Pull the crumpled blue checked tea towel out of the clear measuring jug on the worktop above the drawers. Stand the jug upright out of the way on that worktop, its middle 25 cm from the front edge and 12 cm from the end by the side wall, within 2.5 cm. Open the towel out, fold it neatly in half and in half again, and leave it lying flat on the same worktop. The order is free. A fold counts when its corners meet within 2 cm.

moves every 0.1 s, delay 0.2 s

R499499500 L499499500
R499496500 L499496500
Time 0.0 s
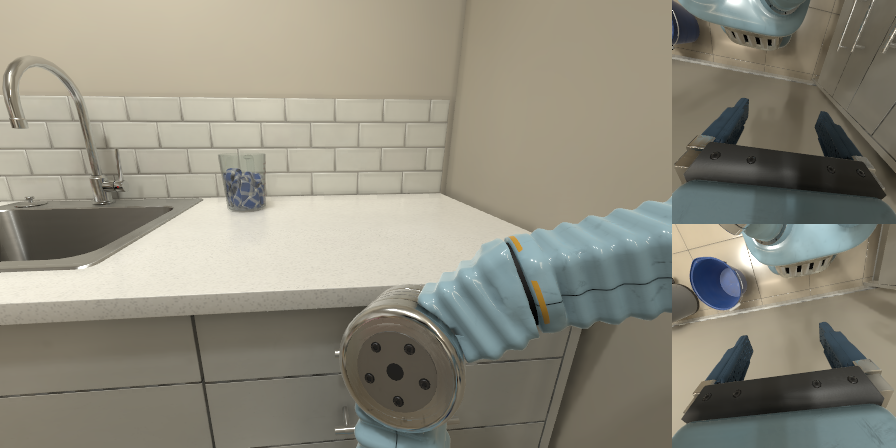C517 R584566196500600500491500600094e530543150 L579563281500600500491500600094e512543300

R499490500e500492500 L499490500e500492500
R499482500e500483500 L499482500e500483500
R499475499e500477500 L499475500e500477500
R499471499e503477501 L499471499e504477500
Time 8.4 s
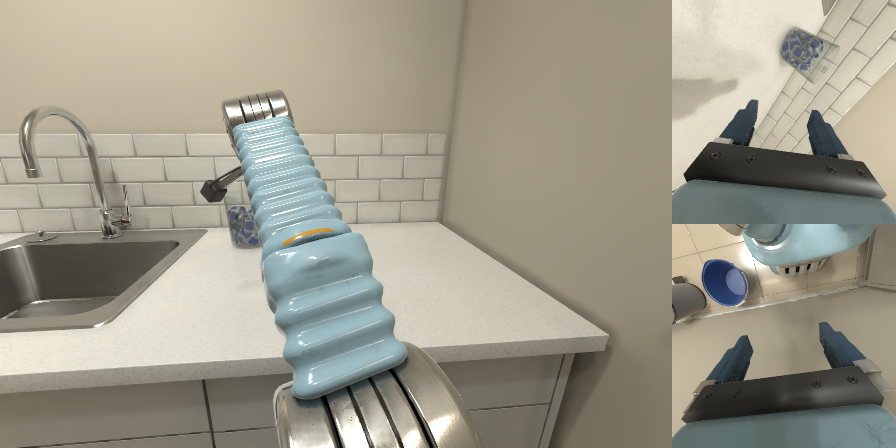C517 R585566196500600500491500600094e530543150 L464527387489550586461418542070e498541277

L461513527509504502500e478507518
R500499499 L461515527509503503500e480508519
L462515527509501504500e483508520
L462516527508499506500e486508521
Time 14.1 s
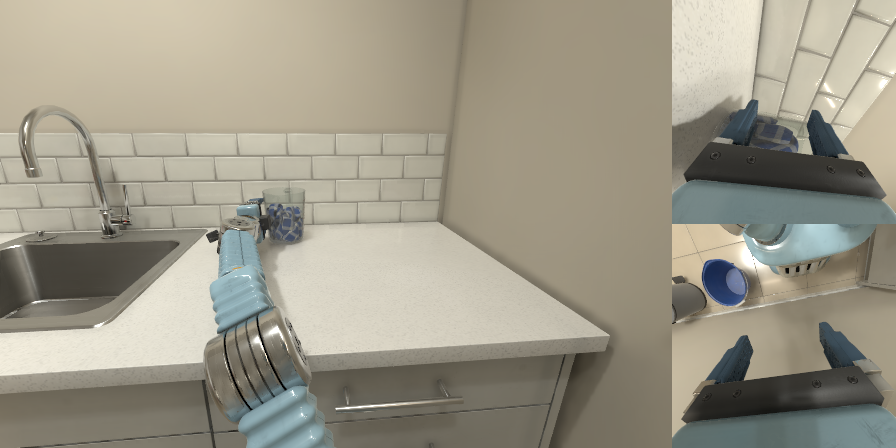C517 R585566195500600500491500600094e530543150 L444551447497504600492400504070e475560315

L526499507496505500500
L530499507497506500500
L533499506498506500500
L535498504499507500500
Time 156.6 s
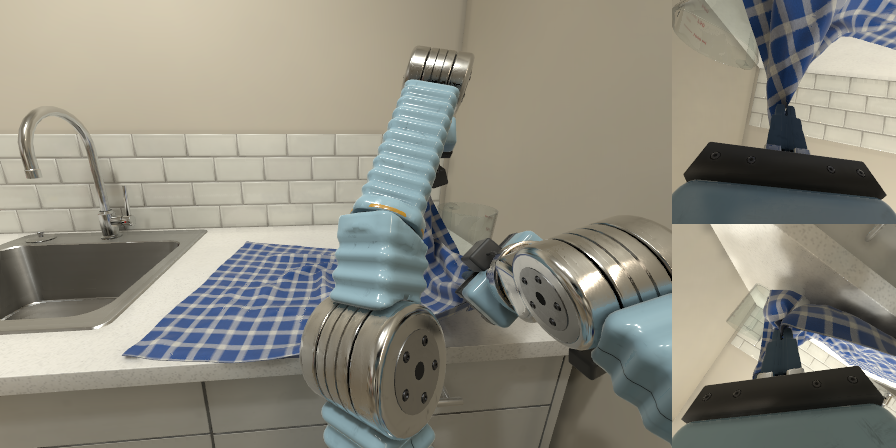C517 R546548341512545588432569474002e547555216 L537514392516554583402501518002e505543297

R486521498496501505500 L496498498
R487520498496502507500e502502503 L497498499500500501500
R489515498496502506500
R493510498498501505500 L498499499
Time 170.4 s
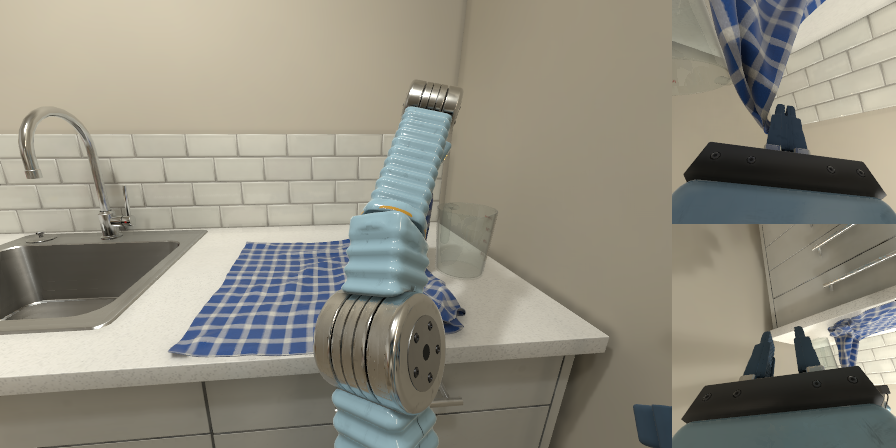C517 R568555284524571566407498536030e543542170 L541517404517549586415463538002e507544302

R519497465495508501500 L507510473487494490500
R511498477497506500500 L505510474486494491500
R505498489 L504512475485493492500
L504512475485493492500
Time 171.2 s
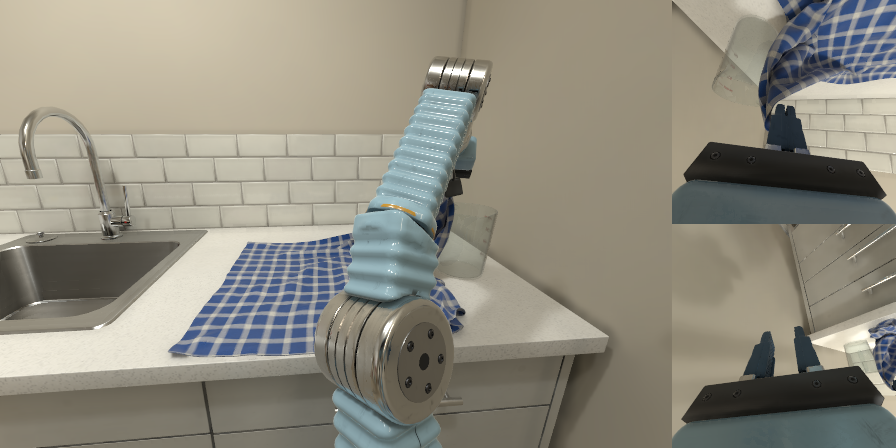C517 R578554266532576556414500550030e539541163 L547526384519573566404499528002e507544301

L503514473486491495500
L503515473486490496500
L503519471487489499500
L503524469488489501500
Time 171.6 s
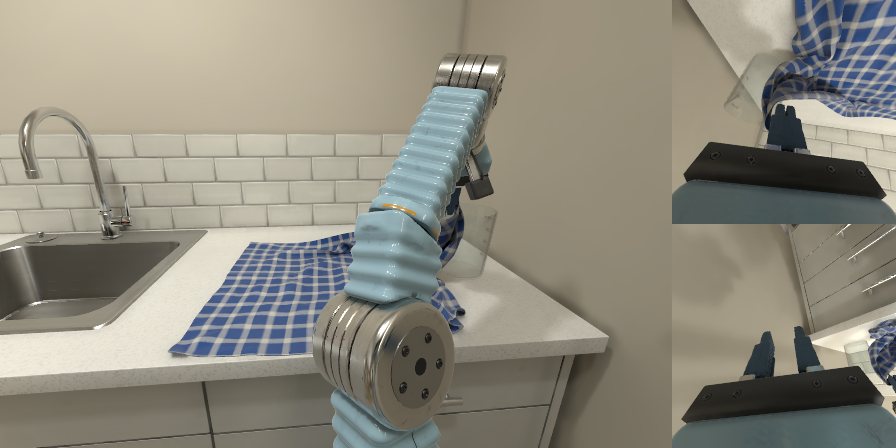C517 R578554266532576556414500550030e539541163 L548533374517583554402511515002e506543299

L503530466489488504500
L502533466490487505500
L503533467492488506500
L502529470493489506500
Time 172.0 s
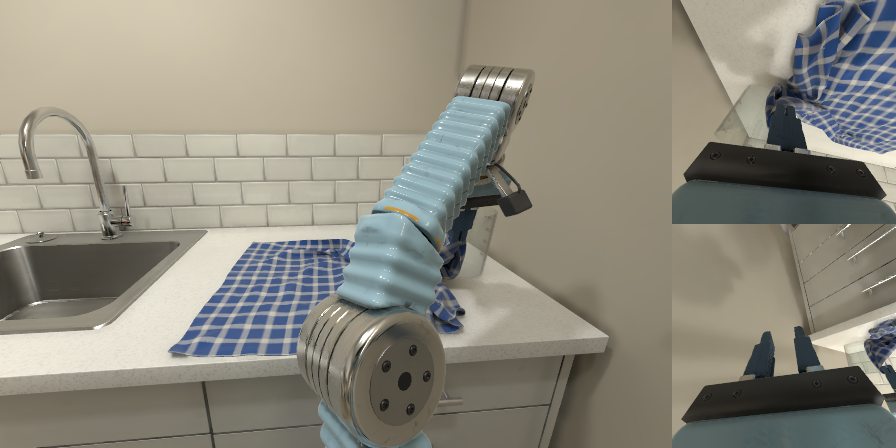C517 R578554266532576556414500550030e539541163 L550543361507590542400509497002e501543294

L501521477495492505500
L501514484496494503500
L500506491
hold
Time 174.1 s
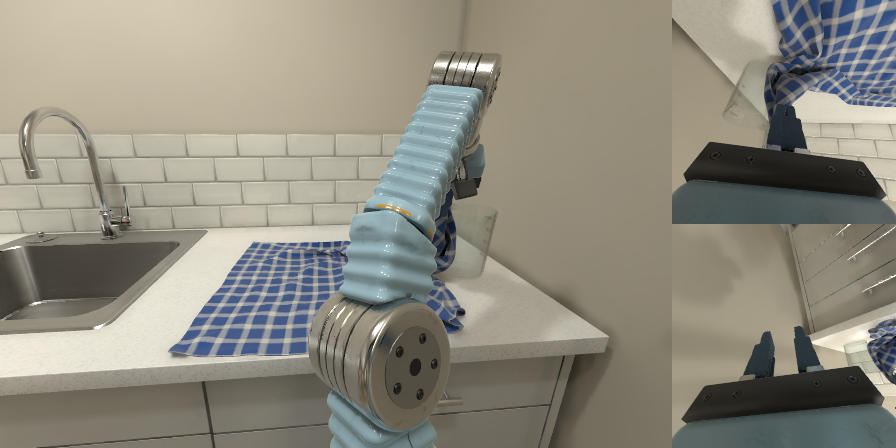C517 R578554266532576556413500550030e539541163 L545530378516580558406495533002e506544300

L492484522515510510500
L493484521514510510500
L493484521514510510500
L493485522514509511500
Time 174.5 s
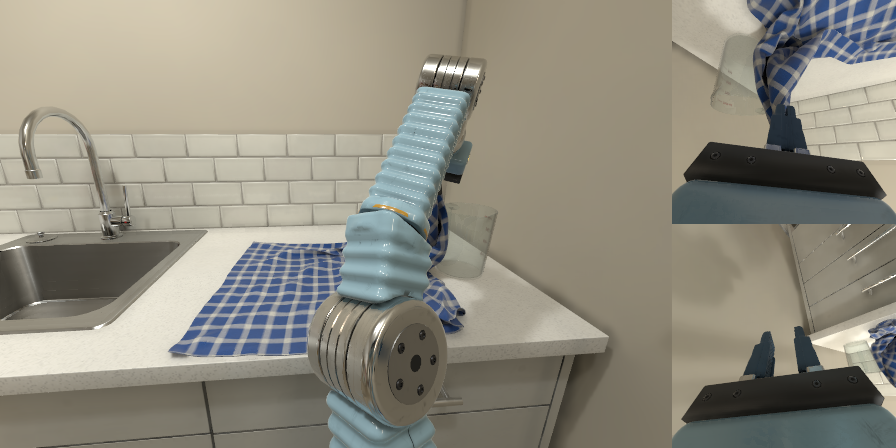C517 R578554266532576556413500550030e539541163 L542524387517569570414476544002e505544301

L493485521514508512500
L493485521514508512500
L493485520513507512500
L493484520513507513500
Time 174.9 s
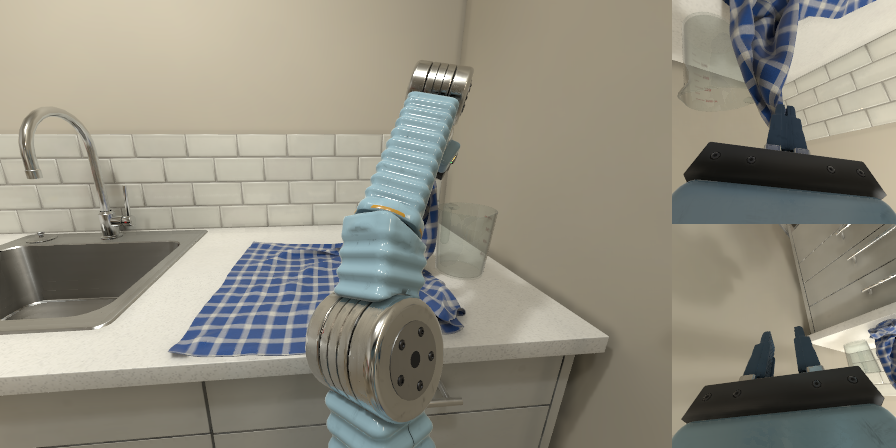C517 R578554266532576556413500550030e539541163 L540519396516558580425454548002e505544302

L492485520513506514500
L490486519513506514500
L488486517512505515500
L487486515512505515500
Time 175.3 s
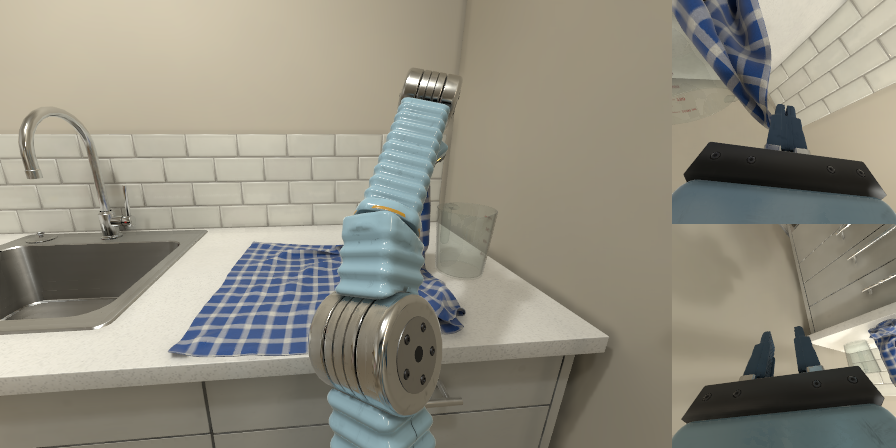C517 R578554266532576556413500550030e539541163 L537514405515546588441433545002e506545303

L487488514511504516500
L485488514511503517500
L486488514511502517500
L486488513510502517500
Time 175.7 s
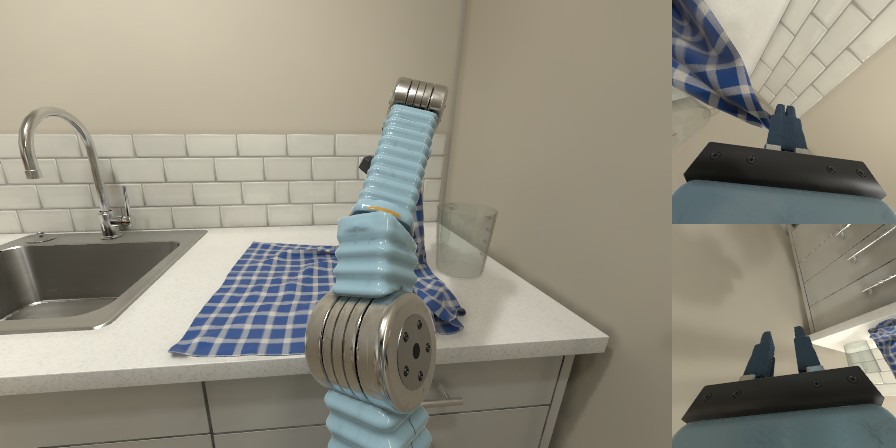C517 R578554266532576556413500550030e539541163 L532509412512535593460416537002e505545304

L485488513510502517500
L485488513510502517500
L485489513510501517500
L486488513509500518500
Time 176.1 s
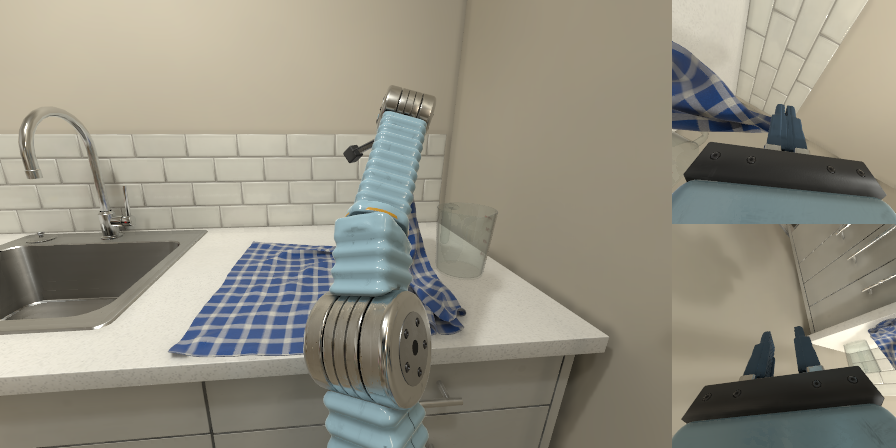C517 R578554266532576556413500550030e539541163 L527506418508524597483405525002e504545304

L486488513509500518500
L486489512509500517500
L483491511508499517500
L481494510506498518500
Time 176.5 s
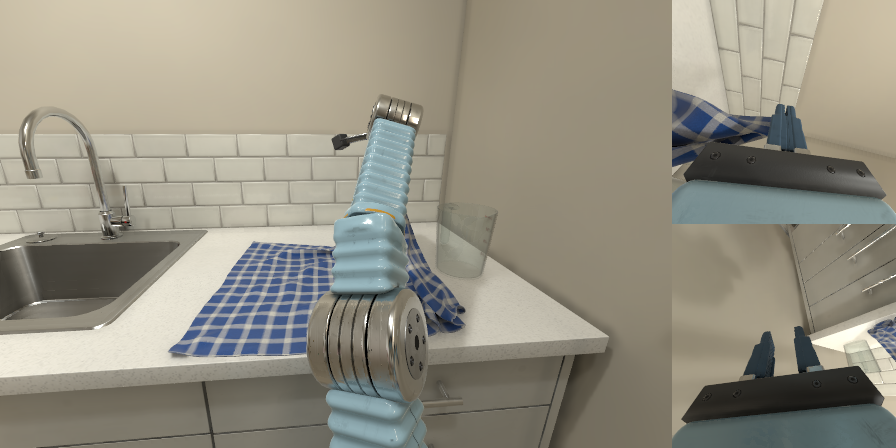C517 R578554266532576556413500550030e539541163 L521502423504513599507401513002e505546306

L477498508503497519500
L474503507500497519500
L470507505499496519500
L468509504498496519500
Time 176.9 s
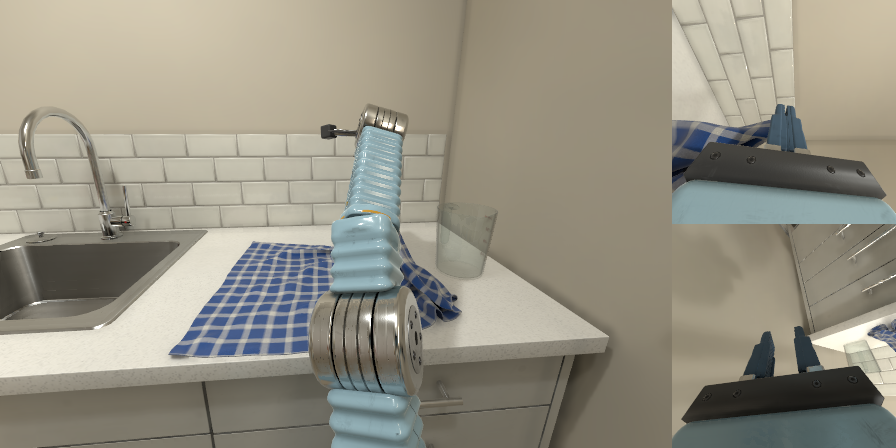C517 R578554266532576556413500550030e539541163 L513501428499507600532406507002e505546307

L467509504497496518500
L468509504496496519500
L469510504496496519500
L468510503495496519500
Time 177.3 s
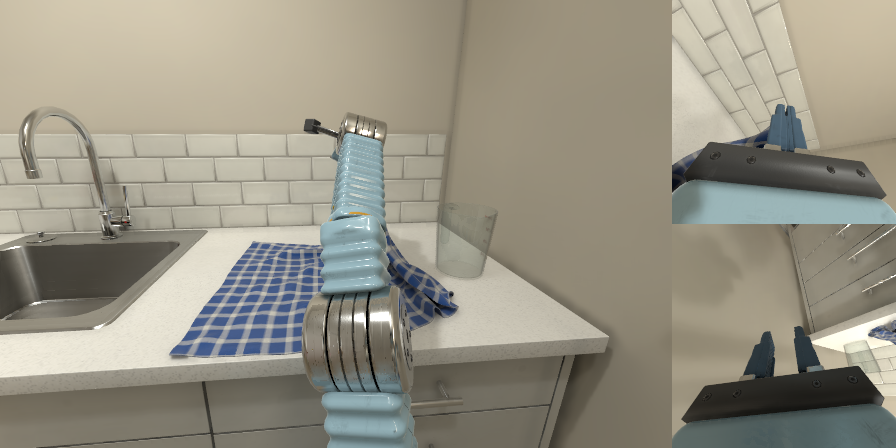C517 R578554266532576556413500550030e539541163 L501505430492509599555418512002e503547308

L468511503494496518500
L468513504494497517500e500503506
L466520504492497517500
L465528504489497516500
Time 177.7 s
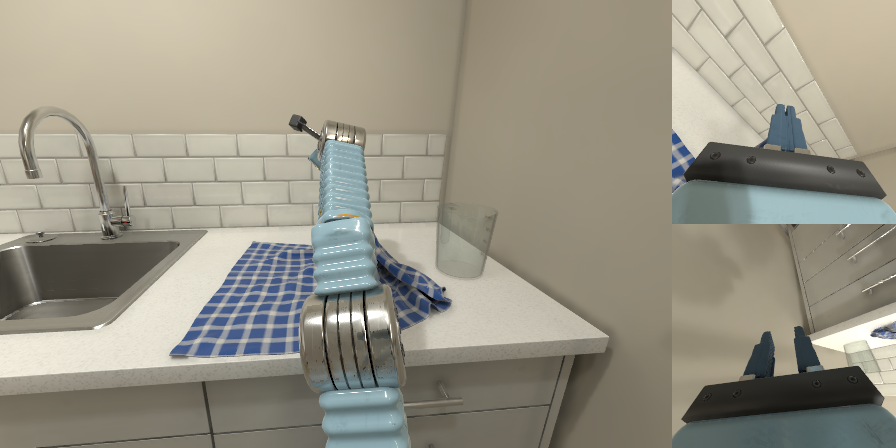C517 R578554266532576556413500550030e539541163 L488510432484513598574436521002e501548310

L463536504487497514500
L463541505485498512500
L463544505484498511500
L464546505484498511500
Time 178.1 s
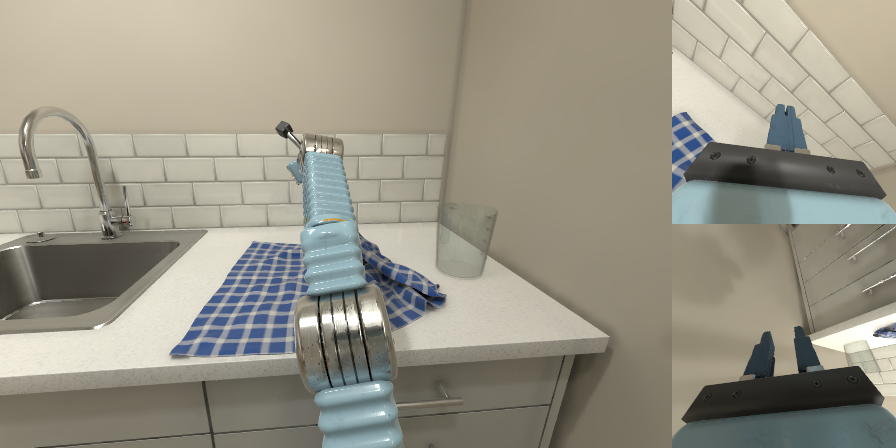C517 R578554266532576556413500550030e539541163 L474523435477524594585457532002e497550312

L465544504487496512500
L467542504489495513500
L470540504491493514500
L474535504494493514500
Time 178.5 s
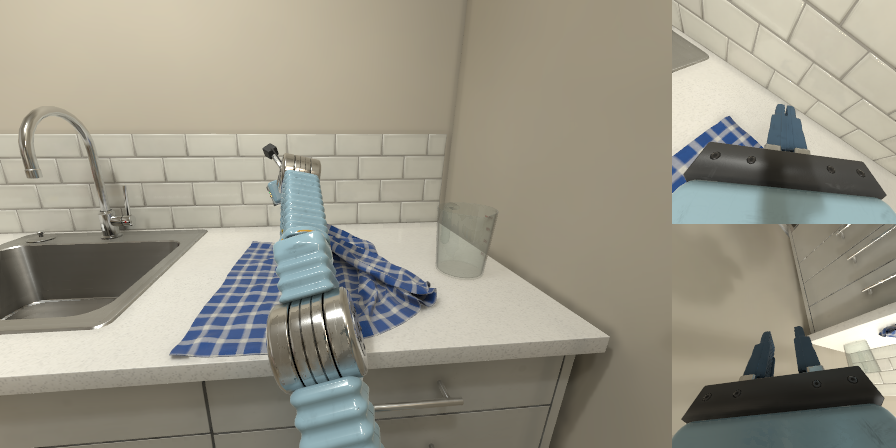C517 R578554266532576556413500550030e539541163 L460541437468538587588479541002e491553315

L482525503496494511500
L488516501498495508500
L494507500
hold
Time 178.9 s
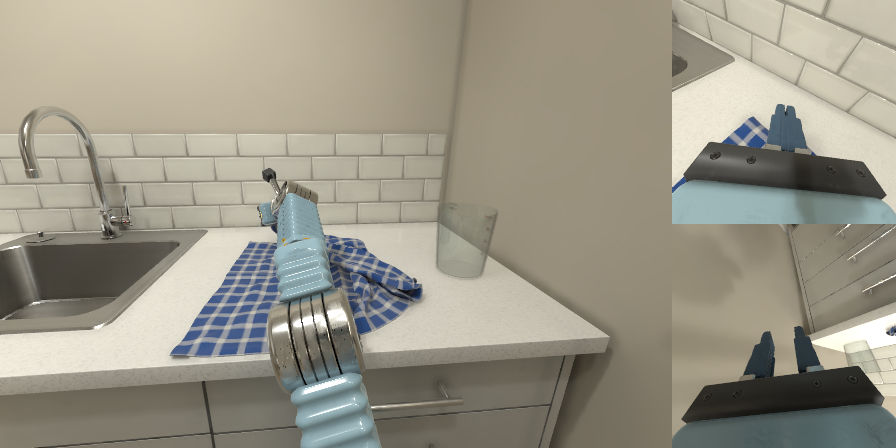C517 R578554266532576556413500550030e539541163 L450555440455538581587498550002e492554317

hold
hold
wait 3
L500499499
hold
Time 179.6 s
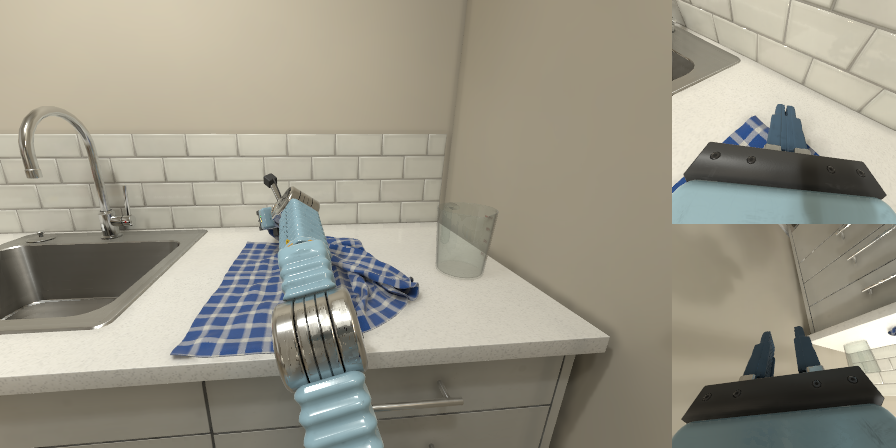C517 R578554266532576556414500550030e539541163 L449556440453537580586499551002e492554317

hold
L500498499
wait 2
L497500499
L493503499499501500500
L488508499499502500500
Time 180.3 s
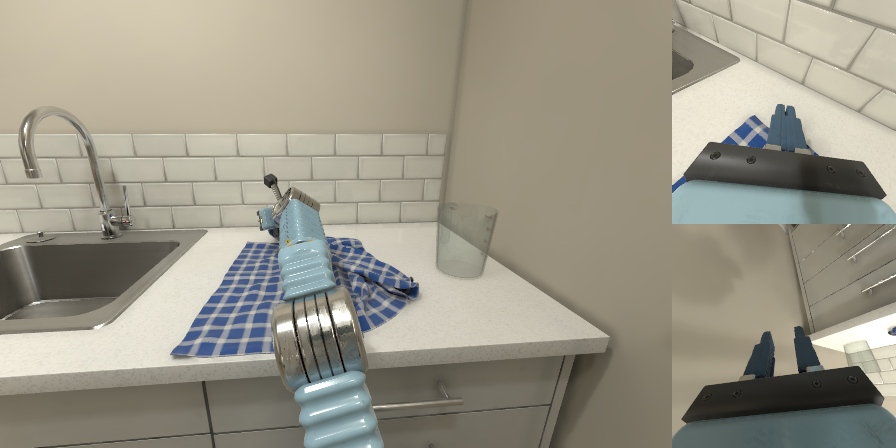C517 R578554266532576556414500550030e539541163 L450556440453537580586499551002e492554317

L484513500499502500500
L484515500499502500500
L486516501499503499528
L490513500
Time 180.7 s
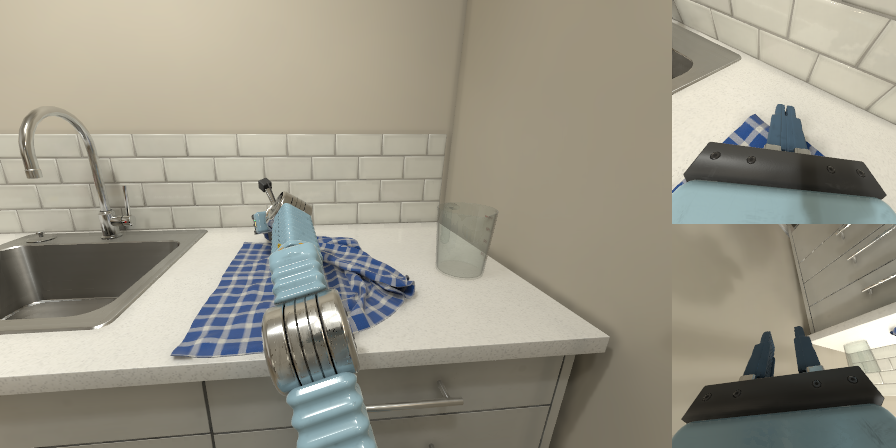C517 R578554266532576556414500550030e539541163 L445561440454538580587500549002e488555317

L494510499
L497505499500501500500
L500500498
L502493496
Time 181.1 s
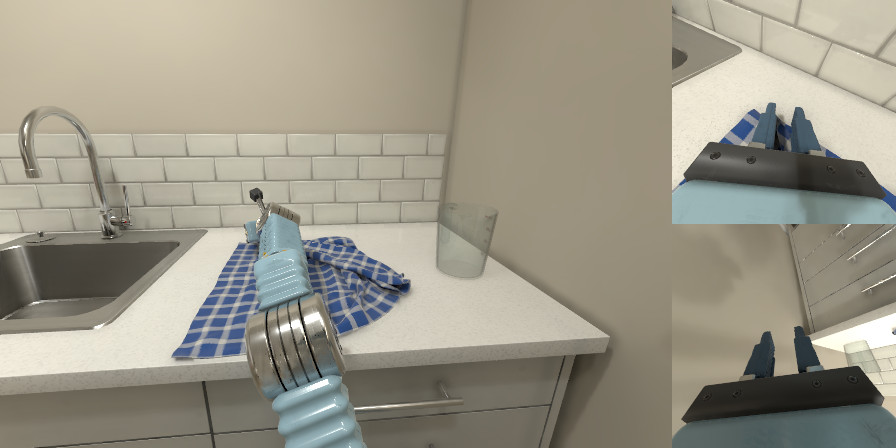C517 R578554266532576556413500550030e539541163 L441566440457539581588500547030e485556316

L505487493e507495497
L508480490499500499500e509494496
L510474487498500499500
L511471485497500499500
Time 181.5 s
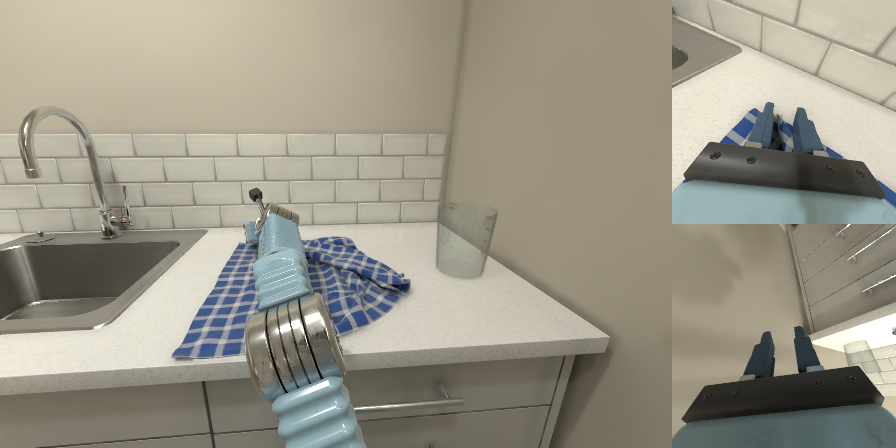C517 R578554266533576556414500550030e539541163 L442564439457540581588500547030e487554315

L510474486497500499500
L508480489
L506486493499500499500
L503491496
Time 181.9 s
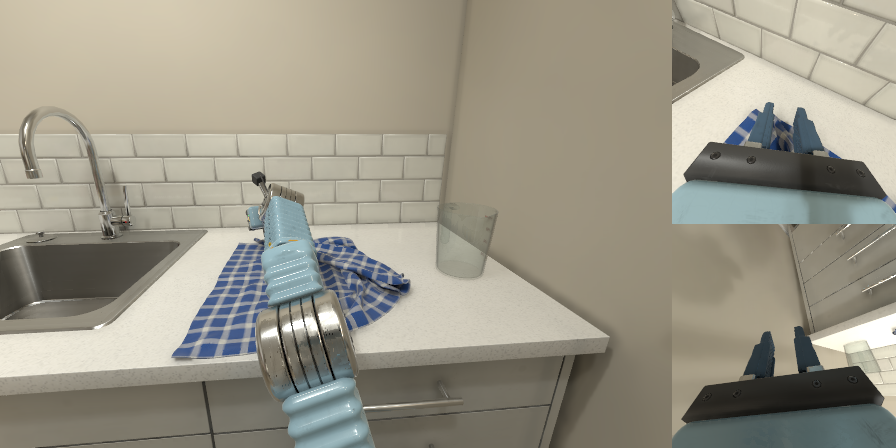C517 R578554266533576556414500550030e539541163 L447554434458543580589500547030e490552313

hold
hold
hold
hold
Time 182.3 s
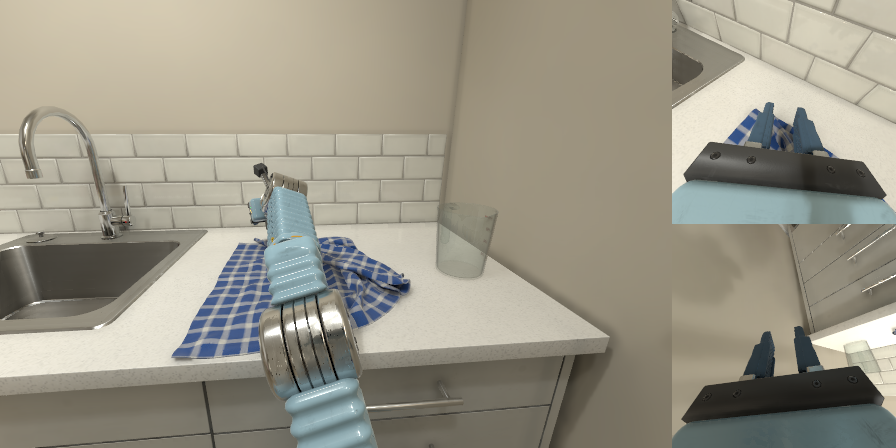C517 R578554266532576556414500550030e539541163 L448551433458544579588500547030e490552313

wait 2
L502499498501499498500
L504499498502498495500
L506498498503497491500
L509498497504496488500
L511499496504495485500e500499498
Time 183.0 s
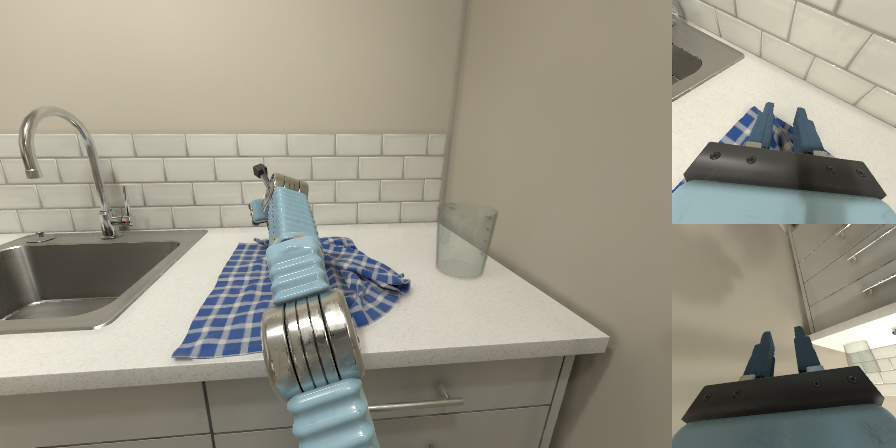C517 R578554266532576556414500550030e539541163 L449551433459545579587493549030e491552313

L514499496505493483500e499499498
L515499496505492481500e499500498
L519499495506491478500e501499498
L520498494506490475500e501498497
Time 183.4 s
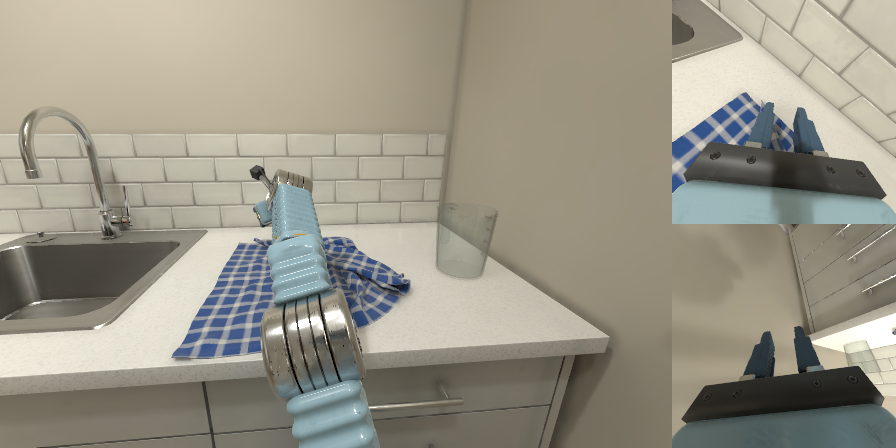C517 R578554266532576556414500550030e539541163 L455552432463549579578470555030e491551312

L523499493506488473500e502498497
L525499492506487471500e502498497
L527499491506485470500e502498497
L529498489505484468500e503498497
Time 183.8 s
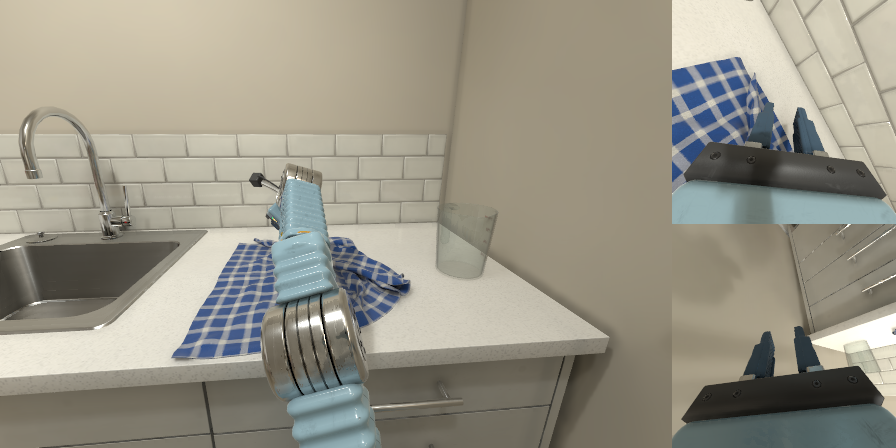C517 R578554266532576556414500550030e539541163 L464552429469555578552441562030e492550310

L531498488504483466500e503497497
L532497487504482466500e503497496
L533497485503480465500e503497496
L534498483502479465500e503497496
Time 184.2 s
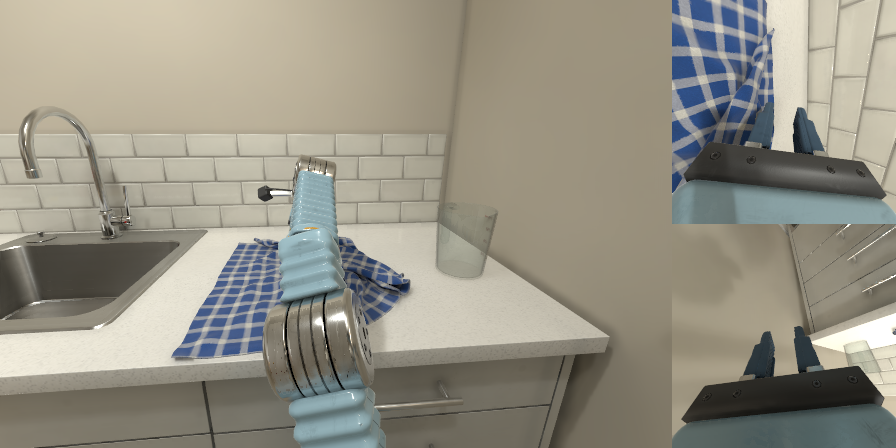C517 R578554266532576556414500550030e539541163 L476551425478562575504423564030e493549309

L536497482500478464500e505497496
L536497481499477465500e505497496
L536497479498476466500e505497496
L536497478497475467500e505497495
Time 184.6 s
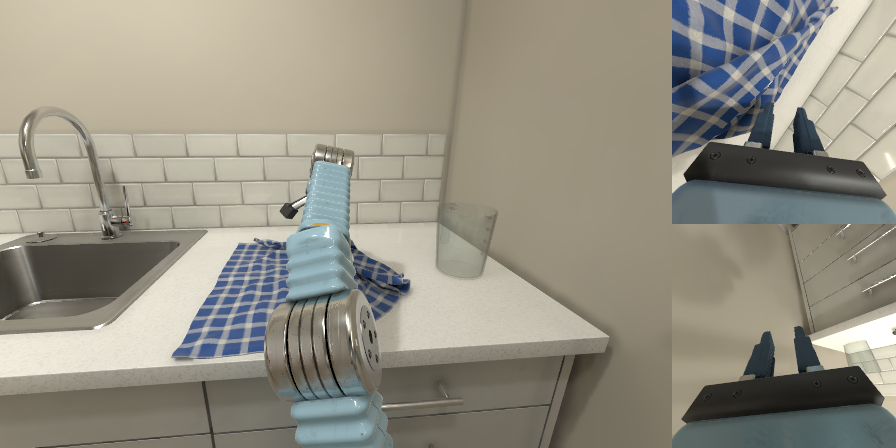C517 R578554266532576556414500550030e539541163 L490551419488569571449434556030e495548307

L536497476496474467500e506497496
L535497475495474468500e506497496
L534497474494473470500e506498496
L533497474493474472500
